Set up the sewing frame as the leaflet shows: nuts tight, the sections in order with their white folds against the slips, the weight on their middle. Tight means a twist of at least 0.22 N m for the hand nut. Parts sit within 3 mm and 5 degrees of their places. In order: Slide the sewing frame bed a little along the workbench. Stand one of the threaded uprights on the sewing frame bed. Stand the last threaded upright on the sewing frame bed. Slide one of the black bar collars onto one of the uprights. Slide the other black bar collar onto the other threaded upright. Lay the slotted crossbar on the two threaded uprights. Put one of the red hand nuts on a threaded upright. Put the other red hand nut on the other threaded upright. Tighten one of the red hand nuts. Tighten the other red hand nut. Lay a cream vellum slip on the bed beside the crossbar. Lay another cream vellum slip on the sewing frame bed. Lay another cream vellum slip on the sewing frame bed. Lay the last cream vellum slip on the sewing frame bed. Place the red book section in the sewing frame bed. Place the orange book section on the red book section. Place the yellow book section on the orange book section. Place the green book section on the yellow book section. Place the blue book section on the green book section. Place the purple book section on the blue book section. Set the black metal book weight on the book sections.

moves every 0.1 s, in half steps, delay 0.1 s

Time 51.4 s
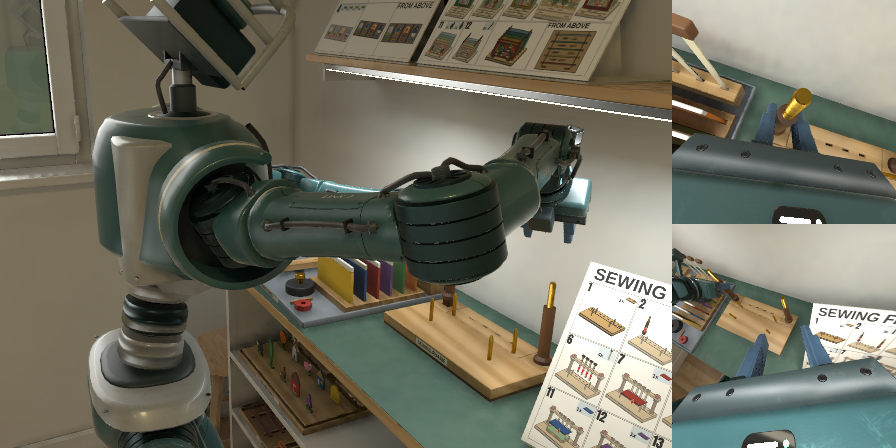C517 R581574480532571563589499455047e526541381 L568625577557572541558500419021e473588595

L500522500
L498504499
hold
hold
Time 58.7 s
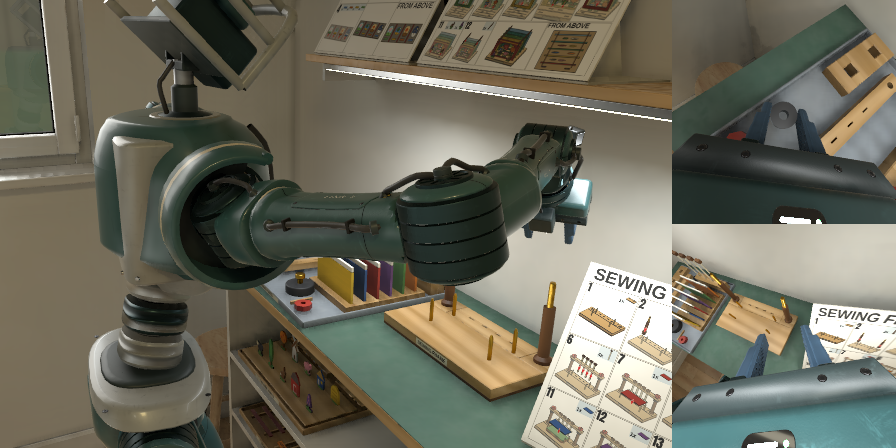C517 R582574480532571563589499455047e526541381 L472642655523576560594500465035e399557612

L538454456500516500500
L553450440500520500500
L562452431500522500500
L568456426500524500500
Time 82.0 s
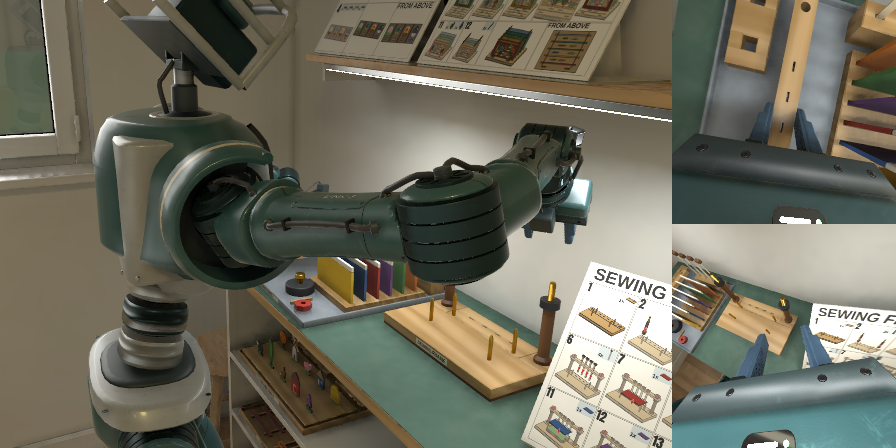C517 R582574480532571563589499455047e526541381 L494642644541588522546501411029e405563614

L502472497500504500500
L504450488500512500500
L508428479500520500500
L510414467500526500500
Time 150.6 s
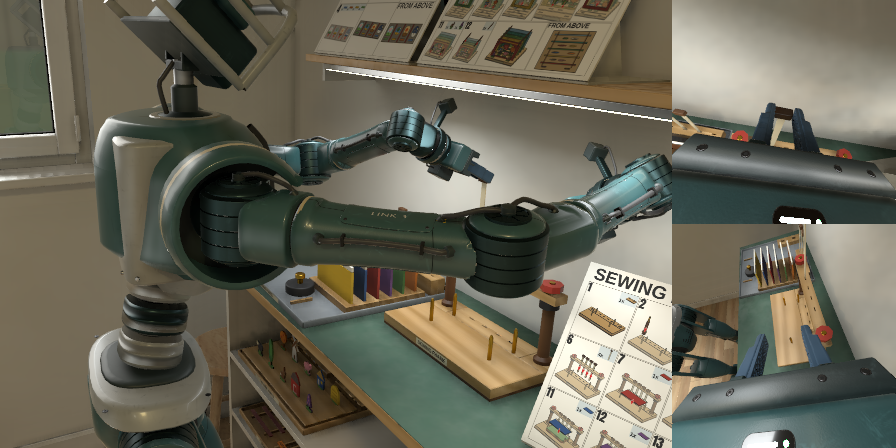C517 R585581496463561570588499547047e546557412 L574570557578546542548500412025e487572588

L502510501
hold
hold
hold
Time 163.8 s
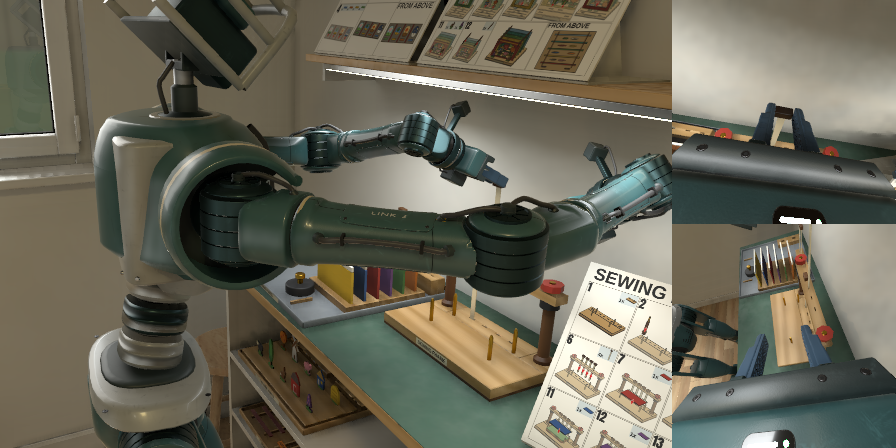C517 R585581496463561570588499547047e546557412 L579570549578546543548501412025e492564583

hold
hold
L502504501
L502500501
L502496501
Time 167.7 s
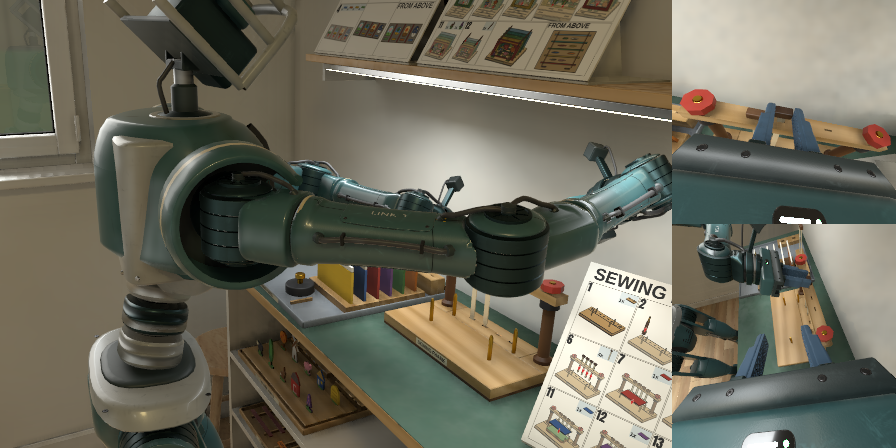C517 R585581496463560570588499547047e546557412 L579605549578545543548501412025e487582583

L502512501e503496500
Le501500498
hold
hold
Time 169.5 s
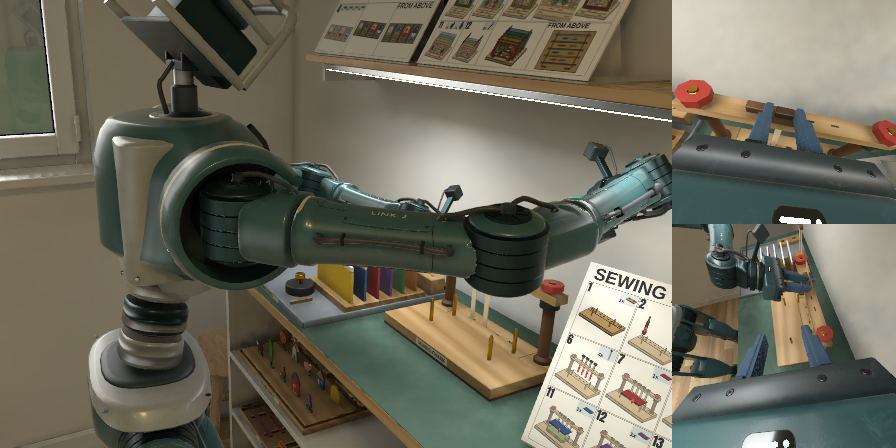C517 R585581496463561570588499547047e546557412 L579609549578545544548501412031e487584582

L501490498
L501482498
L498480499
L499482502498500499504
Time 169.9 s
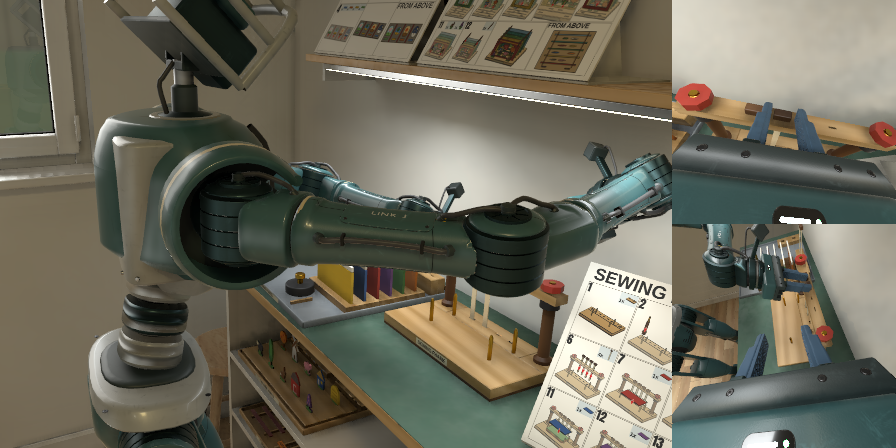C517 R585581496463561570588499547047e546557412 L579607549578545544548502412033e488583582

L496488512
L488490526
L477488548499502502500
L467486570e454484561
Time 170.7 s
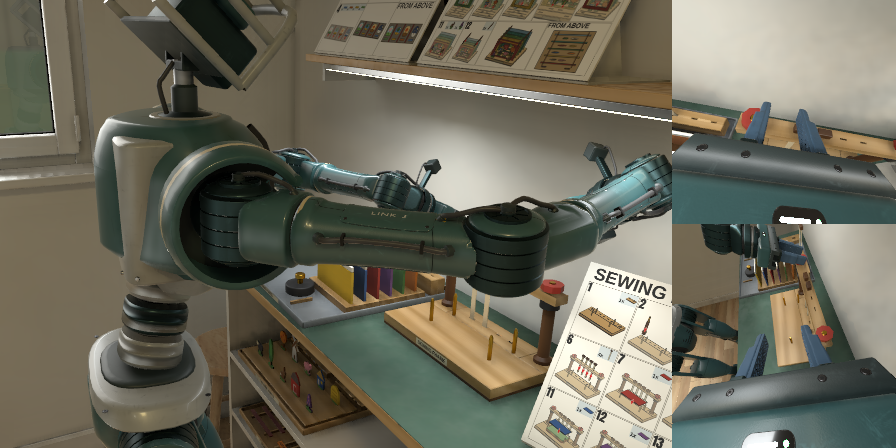C517 R585581496463560570588499547047e546557412 L569600569578546543548501412037e474578599

L453494599499502502500e413478555
L454500598e412476547
L455508599e411482538
L457514597499500502500e416484529
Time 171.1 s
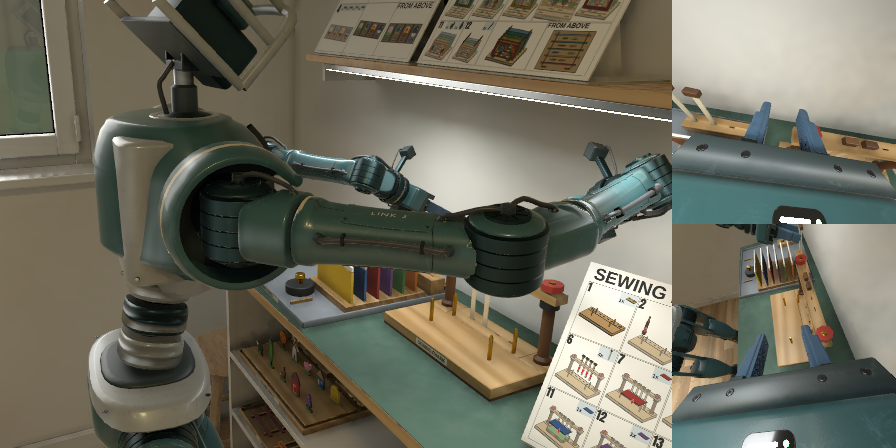C517 R585580496463560570588499547047e546557412 L559598591578547541547500412037e454574611

L456520595e418486523
L457524593e425486516
L461526585499500502500
L464522581
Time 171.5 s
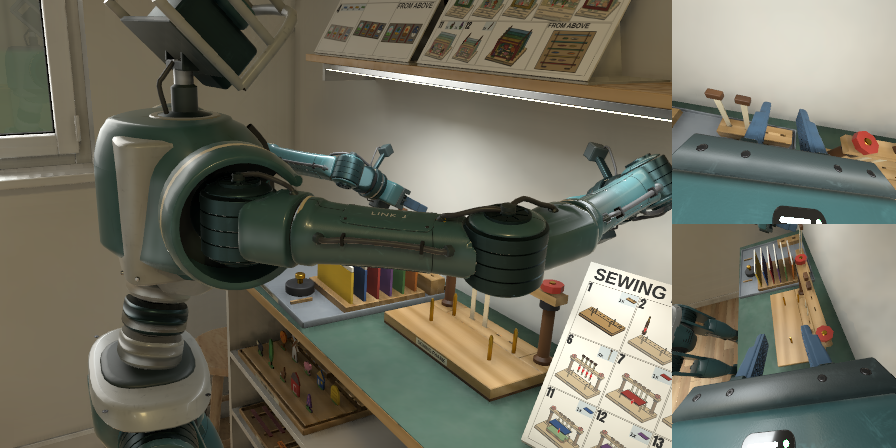C517 R585581496463560570588499547047e546557412 L549602611578548541547500411037e436571616

L473516560
L481512536
L492504514
hold
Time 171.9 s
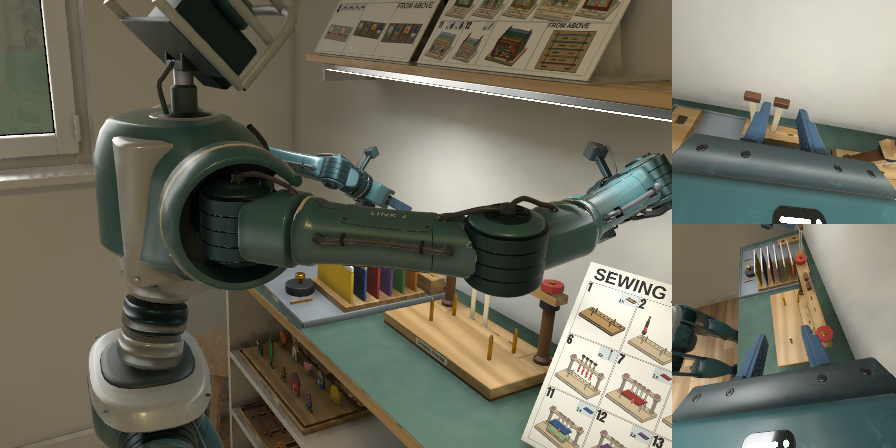C517 R585580496463561570588499547047e546557412 L543606624578548541546500411037e427569617

hold
L508504503
L514508505500502500500
L523514510
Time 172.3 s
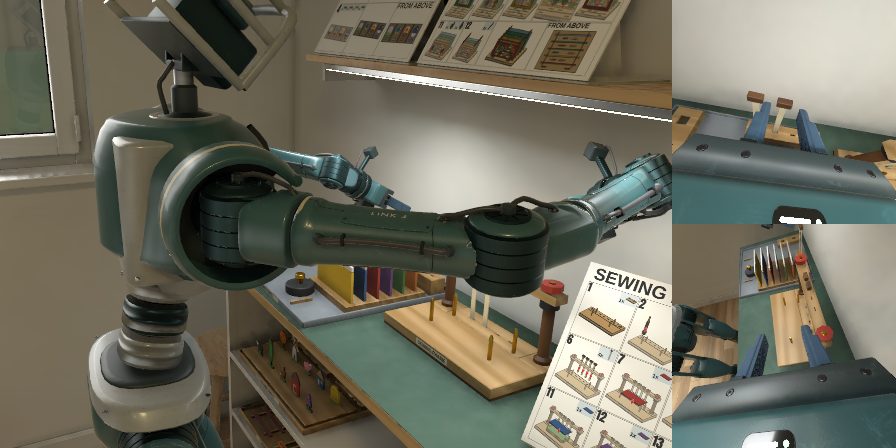C517 R585580496463561570588499547047e546557412 L543606625578548541547500412037e427569617

L529518512
L526516509
L518512506
L508506503
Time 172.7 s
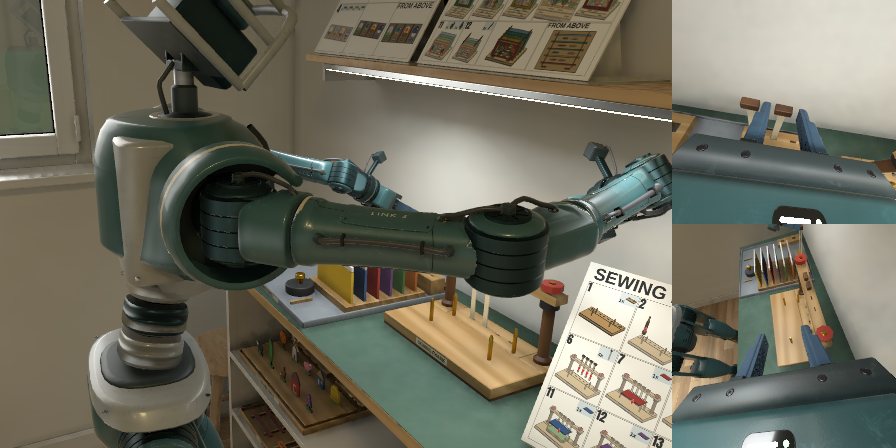C517 R585581496463561570588499547047e546557412 L548610628578548540546500411037e432571617

hold
hold
L500500500500500500463
hold
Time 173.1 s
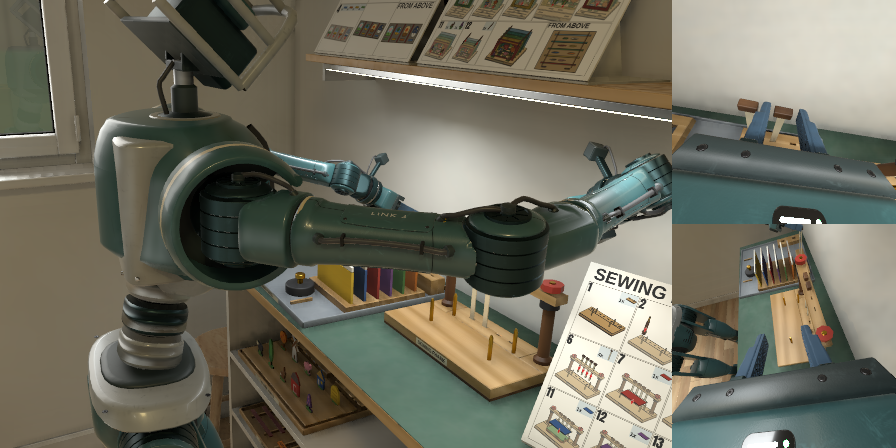C517 R585581496463561570588499547047e546557412 L549610628578548540546500411036e433572616

hold
hold
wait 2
L500494500
L500484500
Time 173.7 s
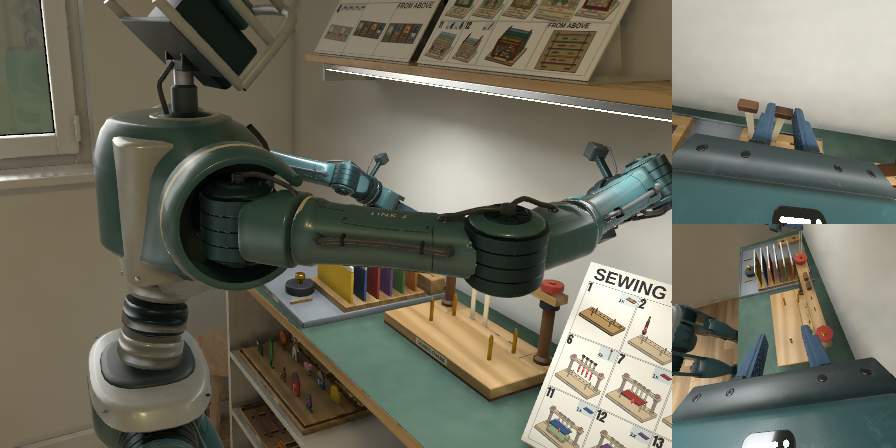C517 R585581496463561570588499547047e546557412 L549610628578548540546500411025e433572616

L500476500
L500470500
L499466502
L499466502
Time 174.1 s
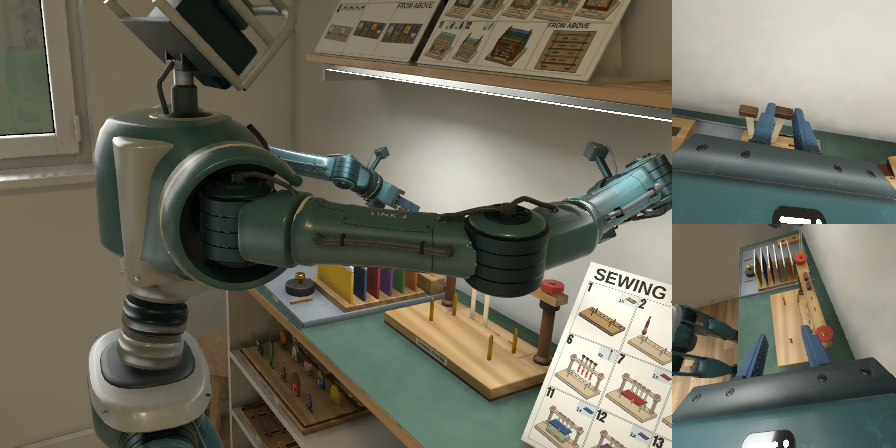C517 R585581496463561570588499547047e546557412 L549606628578548540546500411025e433570617

L500468500
L500472500e499486502
L500480500e499488502
Le499492502
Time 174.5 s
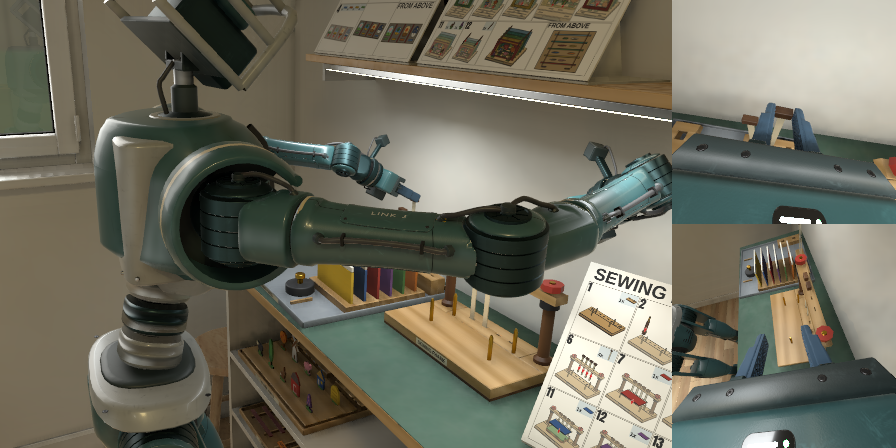C517 R585580496463560570588499547047e546556412 L549599628578548540546500411025e432568617

hold
hold
hold
L499490494
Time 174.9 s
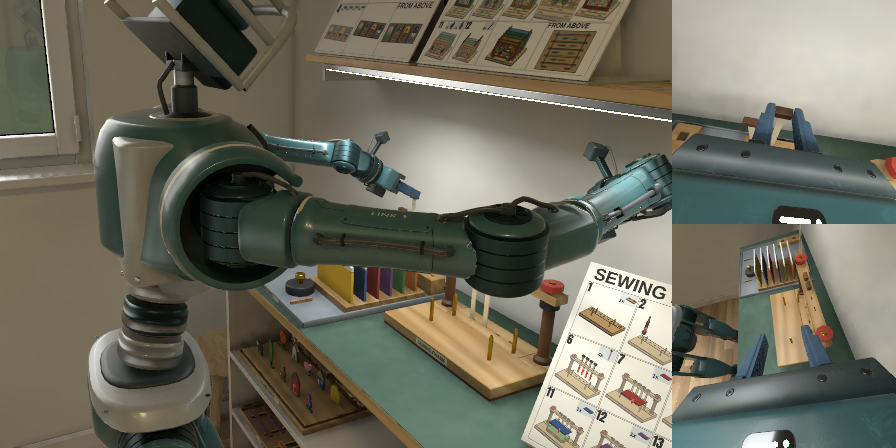C517 R585581496463561570588499547047e546557412 L549598628578548540546500411025e432567617

L499478484
L499466464
L499456444
L498450426
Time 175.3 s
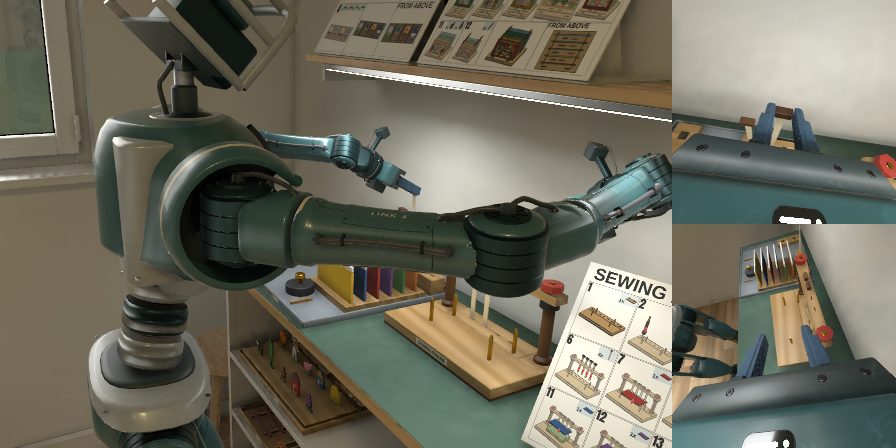C517 R585580496463561570588499547047e546557412 L549593624578548540546500411025e432566617

L500448417501500498500
L498448416
L497448415
L499448414e552480491
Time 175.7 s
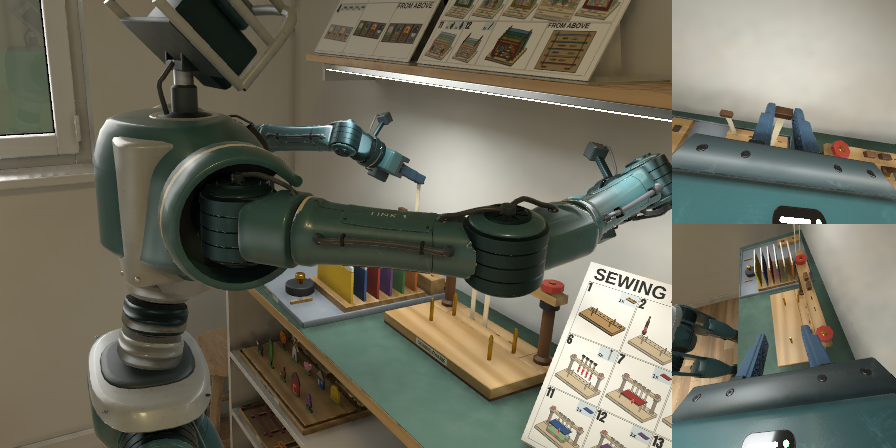C517 R585581496463561570588499547047e546557412 L549582607578547540546500411025e438565617

L502452414
L508454413500498500500
L513456412
L525462411
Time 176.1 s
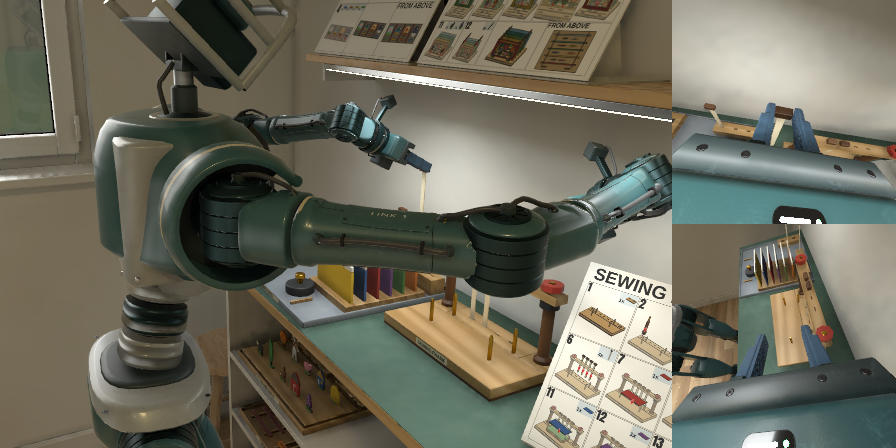C517 R585581496463561570588499547047e546557412 L549571588578547541546500411025e451561614

L535468414e587478458
L547476415501500498500e590480447
L554484418e586486439
L562492421e578488436
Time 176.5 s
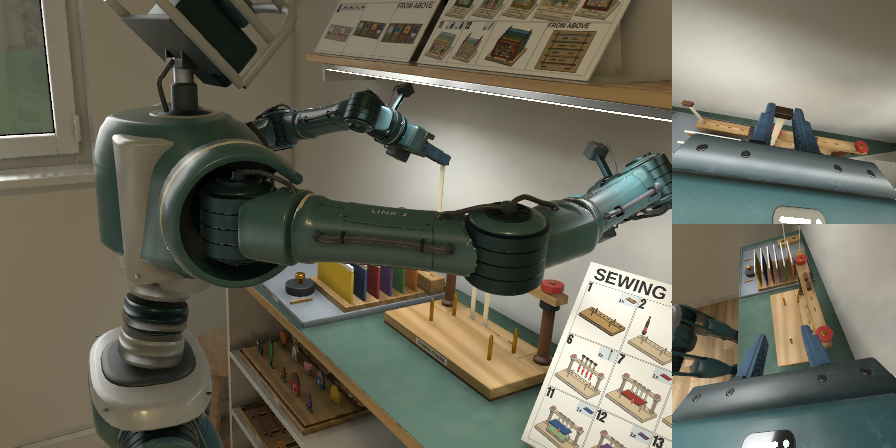C517 R585580496463561570588499547047e546556412 L557564569578547541547500412025e471557605

L567494425e573486430
L568498426e566494429
L567498431500500497500e559490425
L564504435
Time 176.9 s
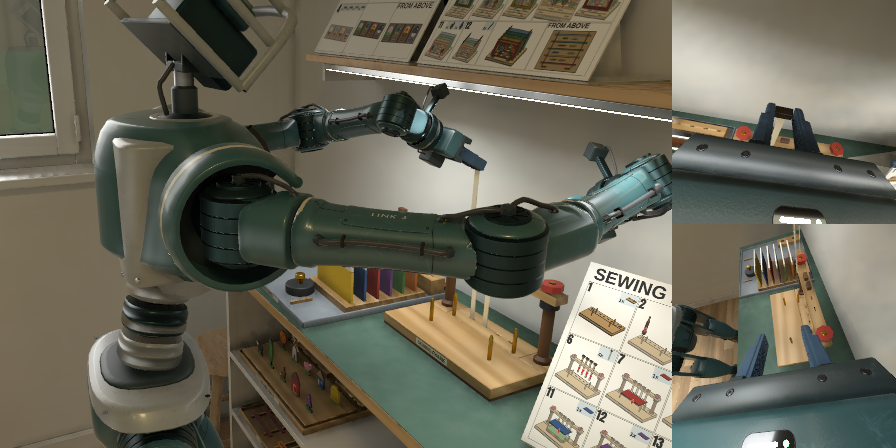C517 R585580496463560570588499547047e546556412 L571563552578547542547501412025e487555590

L555508444
L537508461
L520514480
L508510493
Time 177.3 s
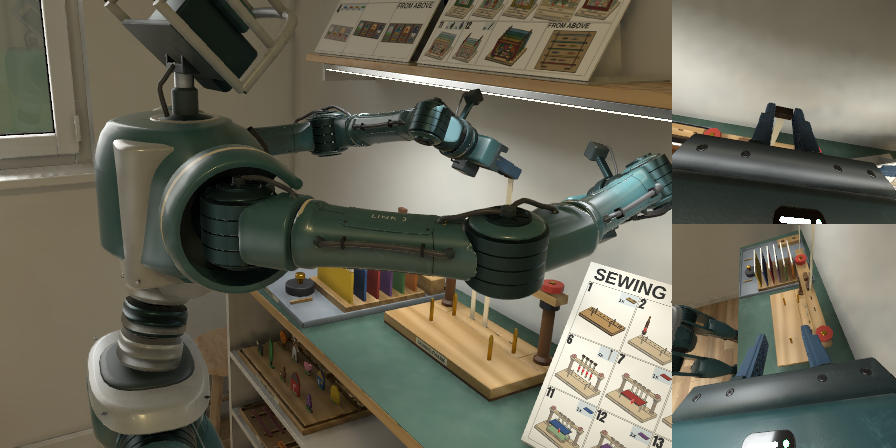C517 R585580496463560570588499547047e546557412 L583564540578546542548500412025e496554576

hold
hold
hold
L500508503502500501500
L500514503
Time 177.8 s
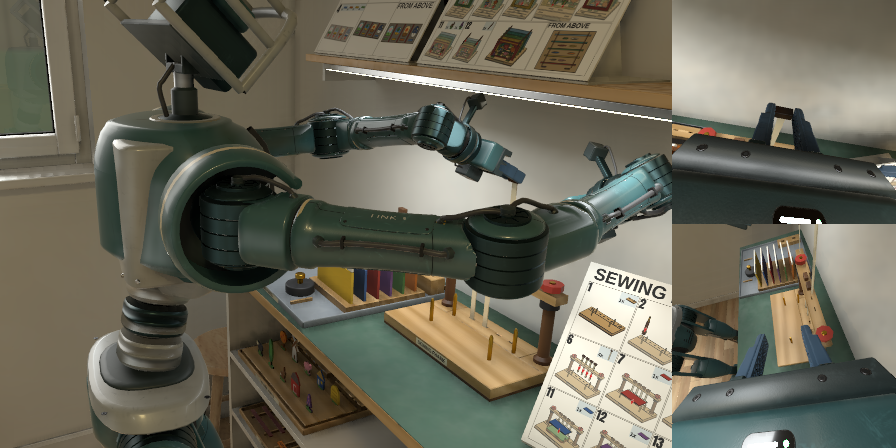C517 R585580496463561570588499547047e546557412 L584565539578546542547500412025e497555576

L500516503
L499514502
L499510502
hold
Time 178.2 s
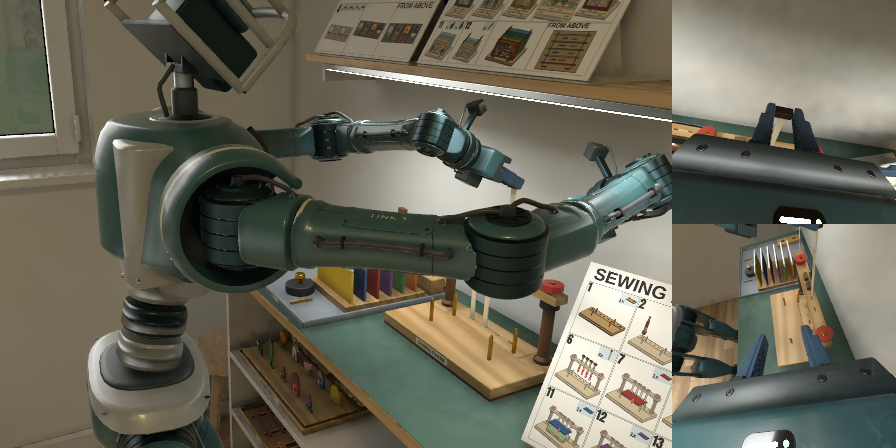C517 R585581496463561570588499547047e546557412 L584568540578546542547501412025e497556576

L500500500499500502500
hold
hold
L500502500
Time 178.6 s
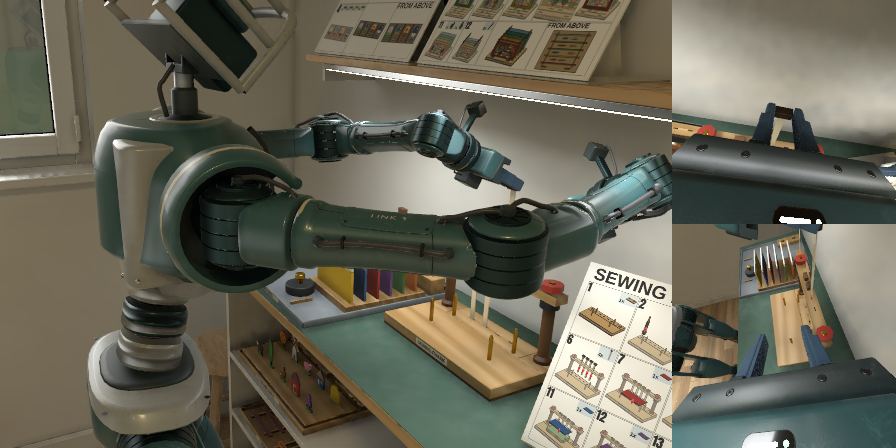C517 R585581496463561570588499547047e546557412 L584569540578547542547501412025e497557576

L501504498
L501506498
L500508500
L500506500
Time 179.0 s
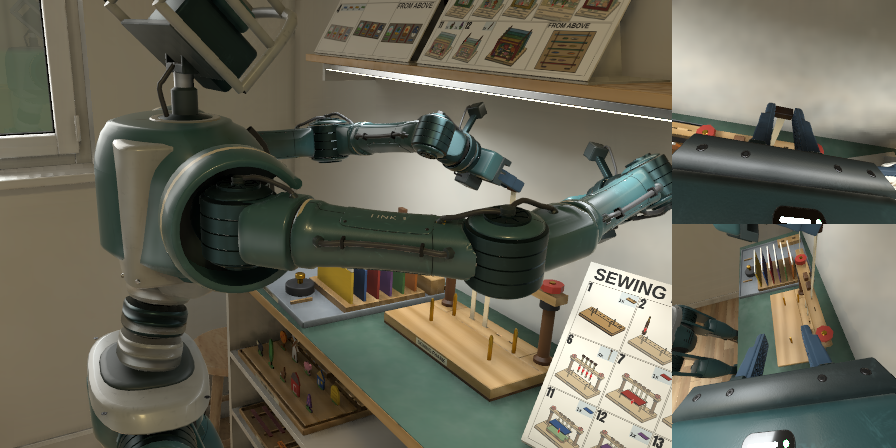C517 R585581496463561570588499547047e546557412 L584570540578547542547501412025e497557576

L502508501
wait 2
L502504501
L502500501
L502496501
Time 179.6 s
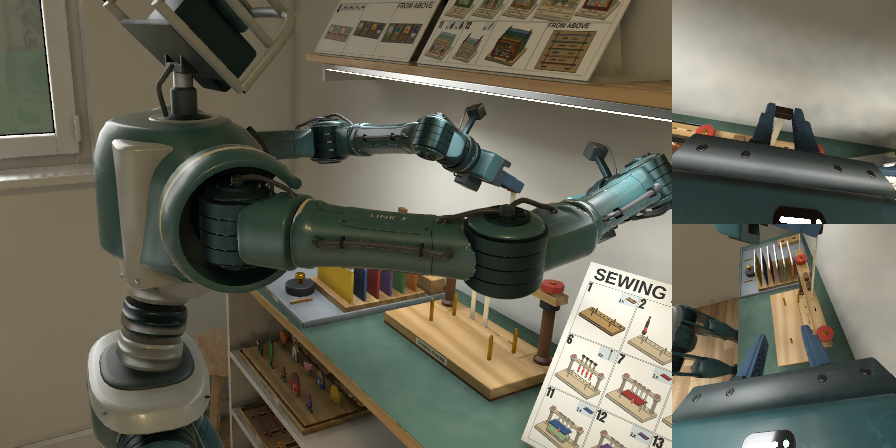C517 R585580496463561570588499547047e546557412 L584570540578547542547501412025e497557576

L502492501
L500496500
L500502500
L500506500
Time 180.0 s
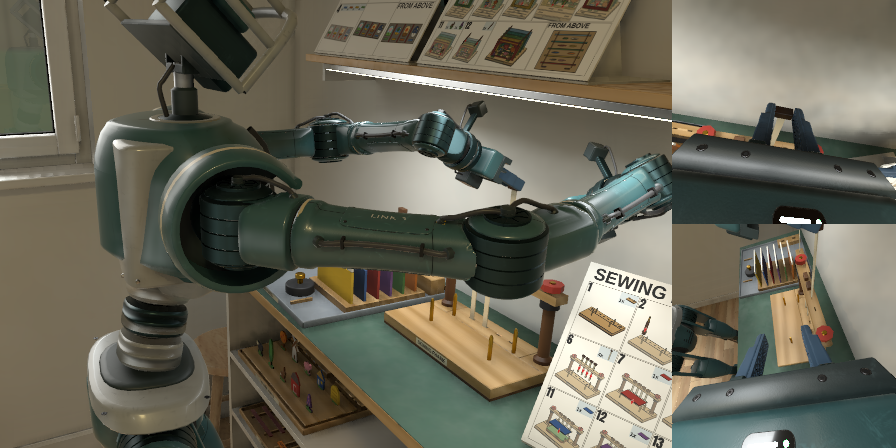C517 R585581496463561570588499547047e546557412 L584569540578547542547501412025e497557576

L500508500
L500508500
L499506502
hold
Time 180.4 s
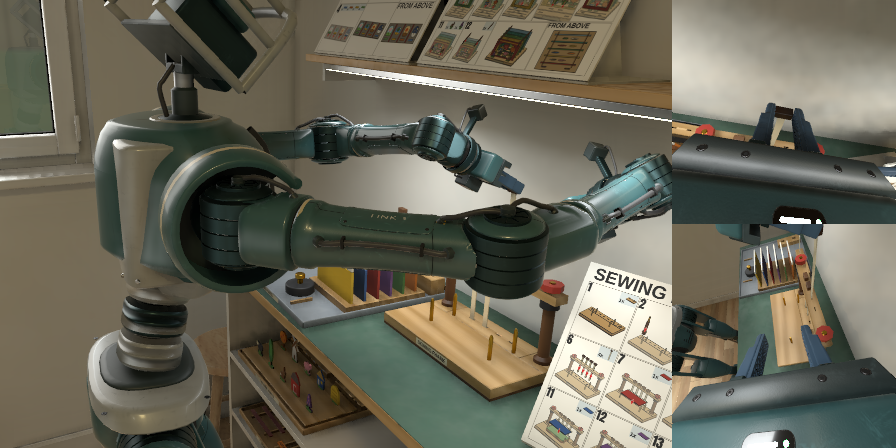C517 R585580496463561570588499547047e546557412 L584570540578547542547501412025e497558576

L500500500
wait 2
L500508500
L500520500
L500534500
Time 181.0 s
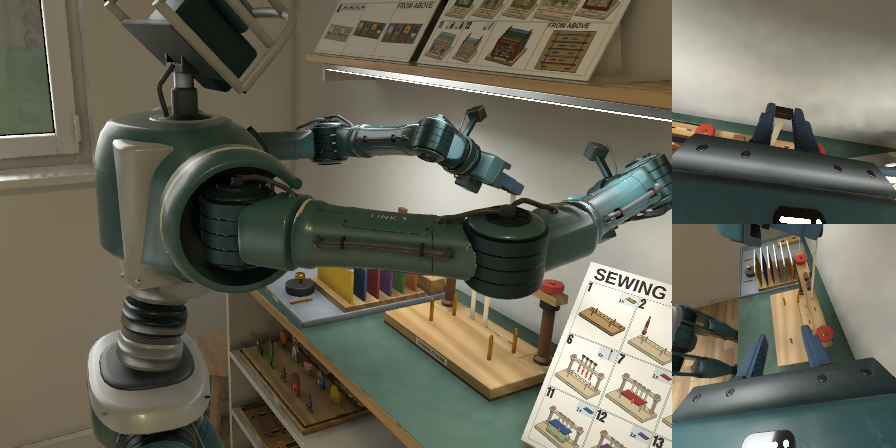C517 R585580496463561570588499547047e546557412 L584571540578547542547501412025e497558576

L500546500e498520503
L502558501e495522506
L500566503
L502572501
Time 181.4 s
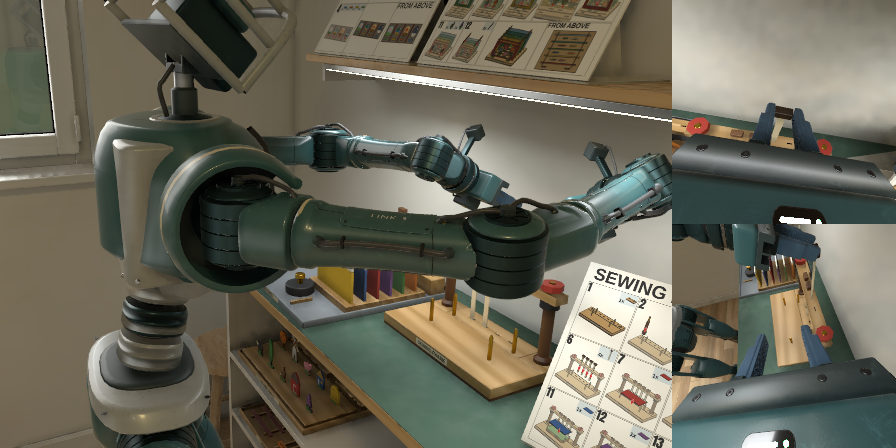C517 R585581496463561570588499547047e546557412 L584581540578547542547501412025e496563577

L500570500
L500568500
L500564500e496526499
L500548500
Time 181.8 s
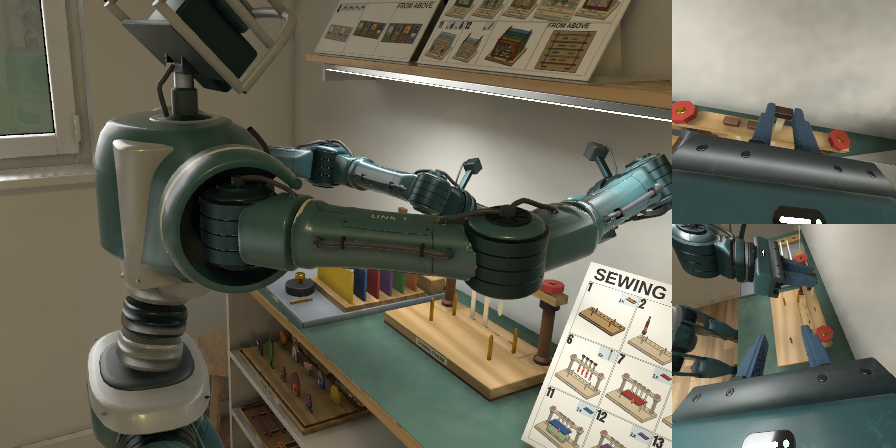C517 R585581496463561570588499547047e546557412 L584596540578547542547501412025e495571576

L500528500
L500514500
hold
hold
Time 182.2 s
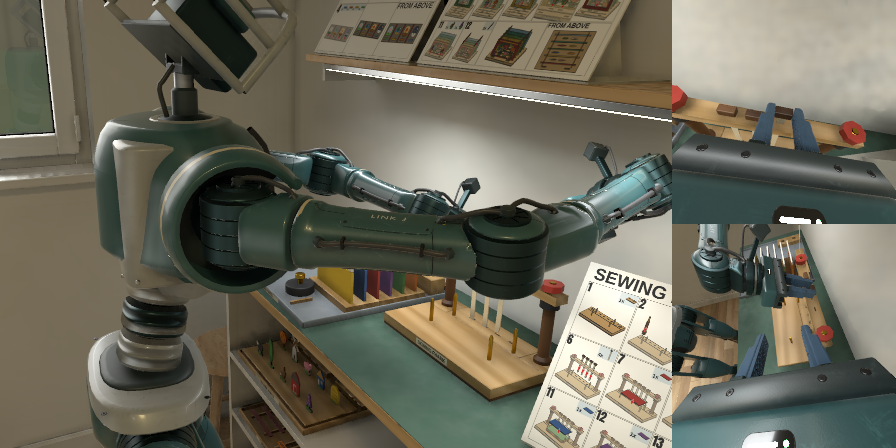C517 R585580496463561570588499547047e546557412 L584604540578547542547501412025e495574576

hold
L500500500501500498500
hold
L500502500501500498500
hold
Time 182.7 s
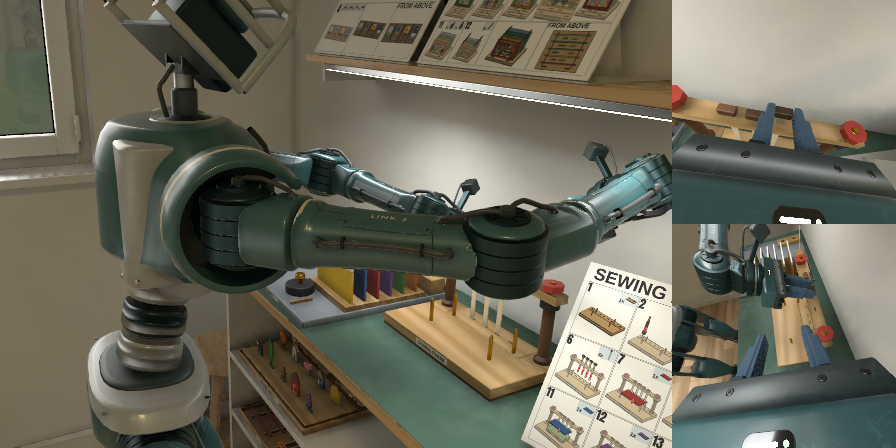C517 R585580496463561570588499547047e546557412 L584604540578546542547501412025e495574576

L500506500
L500510500
L500514500
L500512500
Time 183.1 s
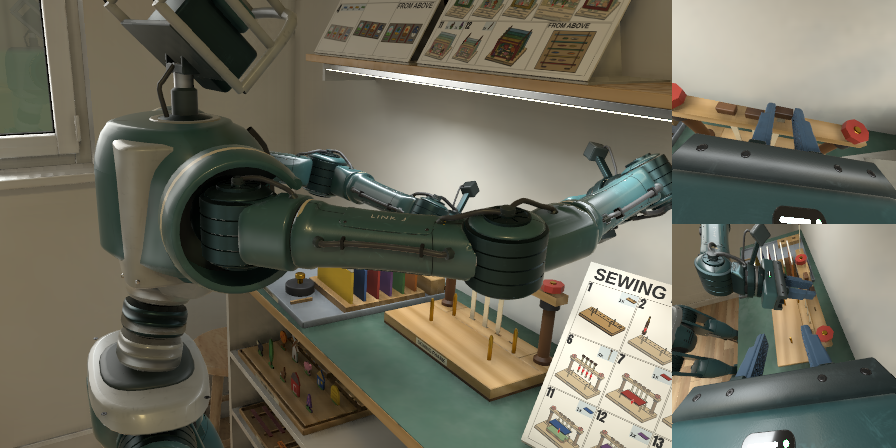C517 R585581496463561570588499547047e546557412 L584605540578546542547501412025e495575576

hold
L500502500
hold
hold
L500504500
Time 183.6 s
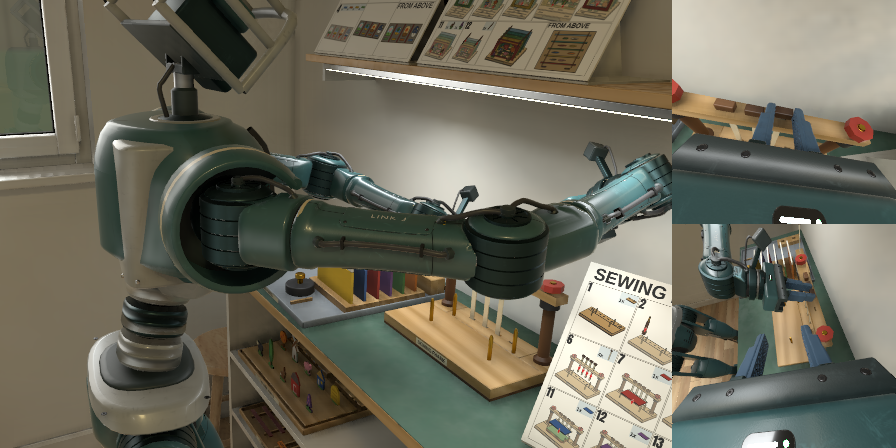C517 R585581496463561570588499547047e546557412 L584607540578546542547501412025e495576576

L500508500
L500510500
L500508503
hold
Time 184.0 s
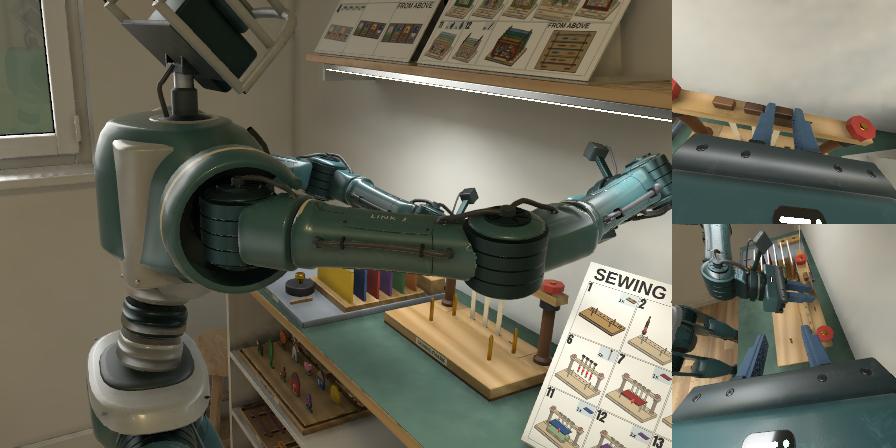C517 R585581496463561570588499547047e546557412 L584608540578546542547501412025e494577576

L499502502500500500514
L500502500500500500505
hold
L500500500
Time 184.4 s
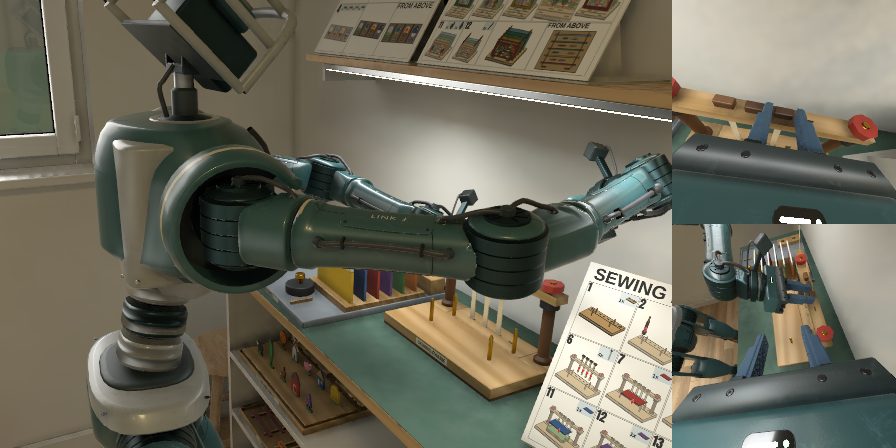C517 R585581496463561570588499547047e546557412 L584609541578546542547500412030e494577576

L500500500500500500503
hold
L501498498
L501490498
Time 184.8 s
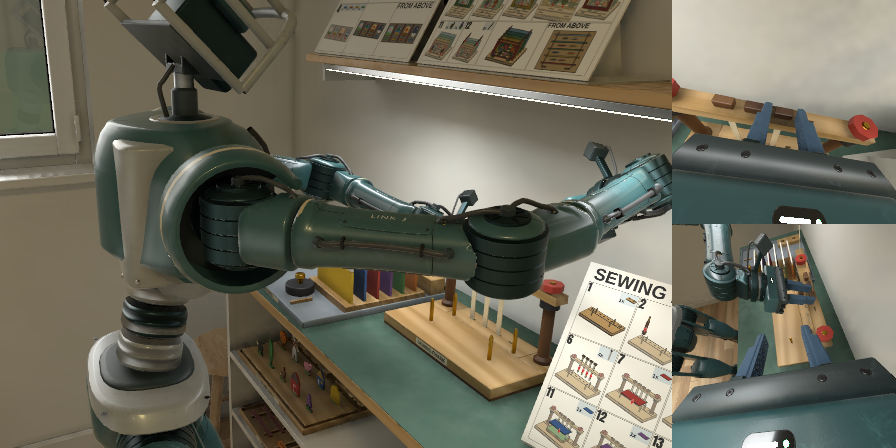C517 R585581496463561570588499547047e546557412 L584609541578546542547500412033e494577576

L501482498
L500480500
L499482502500500500504
L494488511
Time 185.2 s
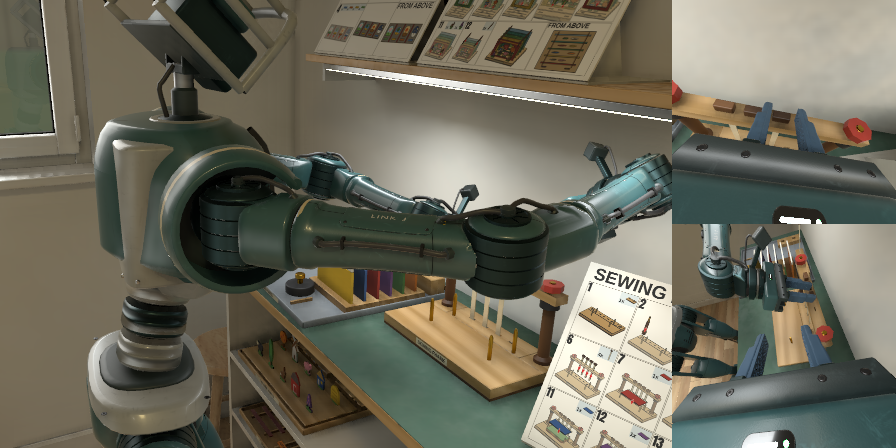C517 R585581496463561570588499547047e546557412 L584606540578546542547500412033e494576576

L489492524e489490524
L478490549e475488546
L467488570e461486565
L459486584
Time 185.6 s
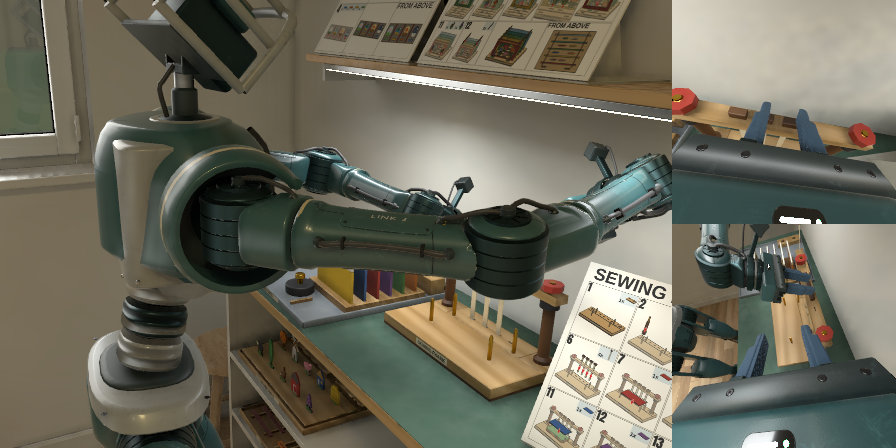C517 R585581496463560570588499547047e546557412 L581603546578546542547500412037e492574582

L455484589500500503500
L455482593
L456482595e424484571
L453486595e422478564
